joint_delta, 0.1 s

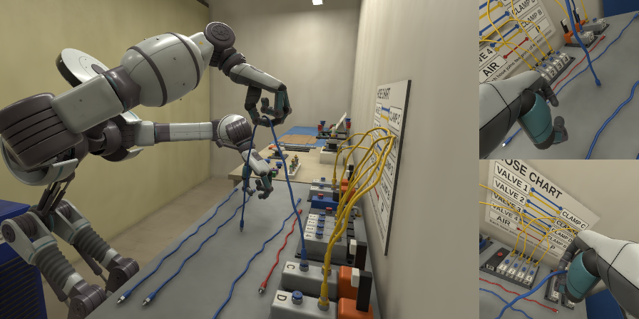R joints 142 37 -74 91 65 -91 55, 862 -140 346, 13 -1 -99, 99 -9 13, 0, tips 23 50 134, 28 64 136, 9 56 78. L joints 125 46 -83 110 69 -68 44, 773 74 70, -2 -3 -100, -91 41 0, 13, tips 24 -35 133, 26 -82 135, 9 -54 93. Torso joints 282. Base. Camera 1027 -892 433, -30 93 -22, 95 32 1

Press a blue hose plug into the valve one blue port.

R501500500500500499500500t501507497i501493496m500499501 L478492511506479512577501t500500500i500500500m500500500 B500500500
